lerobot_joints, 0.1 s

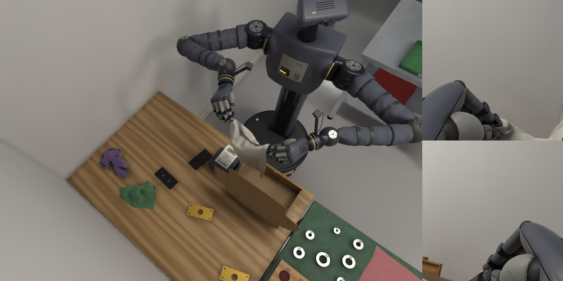R joints 84 51 -64 128 30 -52 95, 547 -56 472, 52 66 -54, 75 -5 66, 0, tips 13 42 125, 18 50 125, 5 48 126, -13 47 121, -27 49 110. L joints 101 68 -96 123 19 -18 125, 555 118 421, 34 -83 -44, -86 -8 -51, 0, tips 11 -46 124, 21 -50 126, 3 -51 127, -12 -47 122, -28 -48 109. Torso joints 729. Base. Camera 1016 226 1386, -34 -29 -89, -56 82 -5
{"right_j1.pos": 84.1, "right_j2.pos": 51.1, "right_j3.pos": -63.8, "right_j4.pos": 127.7, "right_j5.pos": 29.7, "right_j6.pos": -51.6, "right_j7.pos": 94.5, "right_grip.pos": 0, "right_thumb_x.pos": 13.1, "right_thumb_y.pos": 42.0, "right_thumb_z.pos": 124.6, "right_index_x.pos": 18.0, "right_index_y.pos": 50.3, "right_index_z.pos": 125.4, "right_middle_x.pos": 4.5, "right_middle_y.pos": 47.8, "right_middle_z.pos": 125.9, "right_ring_x.pos": -12.6, "right_ring_y.pos": 47.2, "right_ring_z.pos": 121.2, "right_little_x.pos": -27.5, "right_little_y.pos": 49.1, "right_little_z.pos": 109.6, "left_j1.pos": 100.9, "left_j2.pos": 67.6, "left_j3.pos": -95.9, "left_j4.pos": 123.0, "left_j5.pos": 18.7, "left_j6.pos": -17.7, "left_j7.pos": 124.8, "left_grip.pos": 0, "left_thumb_x.pos": 11.5, "left_thumb_y.pos": -46.2, "left_thumb_z.pos": 124.4, "left_index_x.pos": 20.9, "left_index_y.pos": -50.5, "left_index_z.pos": 125.7, "left_middle_x.pos": 2.8, "left_middle_y.pos": -51.4, "left_middle_z.pos": 127.0, "left_ring_x.pos": -12.4, "left_ring_y.pos": -47.3, "left_ring_z.pos": 121.8, "left_little_x.pos": -27.9, "left_little_y.pos": -48.5, "left_little_z.pos": 109.2, "t1.pos": 728.9, "forward.pos": 0.0, "left.pos": 0.0, "turn_left.pos": 0.0}

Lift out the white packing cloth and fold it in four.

{"right_j1.pos": 85.8, "right_j2.pos": 48.2, "right_j3.pos": -63.9, "right_j4.pos": 126.7, "right_j5.pos": 29.5, "right_j6.pos": -54.4, "right_j7.pos": 94.0, "right_grip.pos": 0, "right_thumb_x.pos": 17.7, "right_thumb_y.pos": 69.0, "right_thumb_z.pos": 112.0, "right_index_x.pos": 19.7, "right_index_y.pos": 34.2, "right_index_z.pos": 118.6, "right_middle_x.pos": 5.0, "right_middle_y.pos": 39.3, "right_middle_z.pos": 121.4, "right_ring_x.pos": -12.6, "right_ring_y.pos": 47.1, "right_ring_z.pos": 121.2, "right_little_x.pos": -27.4, "right_little_y.pos": 49.0, "right_little_z.pos": 109.5, "left_j1.pos": 92.7, "left_j2.pos": 67.2, "left_j3.pos": -90.0, "left_j4.pos": 123.9, "left_j5.pos": 15.0, "left_j6.pos": -19.8, "left_j7.pos": 132.6, "left_grip.pos": 0, "left_thumb_x.pos": 18.4, "left_thumb_y.pos": -72.7, "left_thumb_z.pos": 112.7, "left_index_x.pos": 19.3, "left_index_y.pos": -32.9, "left_index_z.pos": 117.8, "left_middle_x.pos": 5.0, "left_middle_y.pos": -41.5, "left_middle_z.pos": 121.6, "left_ring_x.pos": -12.4, "left_ring_y.pos": -47.8, "left_ring_z.pos": 121.7, "left_little_x.pos": -27.9, "left_little_y.pos": -48.5, "left_little_z.pos": 109.2, "t1.pos": 728.9, "forward.pos": 0.0, "left.pos": 0.0, "turn_left.pos": 0.0}
